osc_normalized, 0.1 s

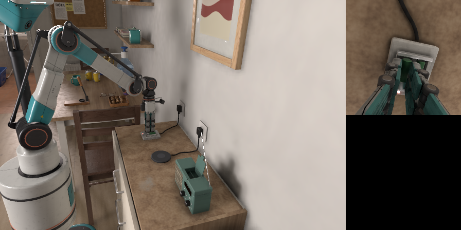R 580 136 49, 0 -14 -99, 0 -99 14, 14. Camera 289 -1056 692, 31 86 -42, 95 -32 4

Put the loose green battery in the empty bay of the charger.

[-0.003, 0.002, -0.008, 0.000, 0.000, 0.000, 0.81]
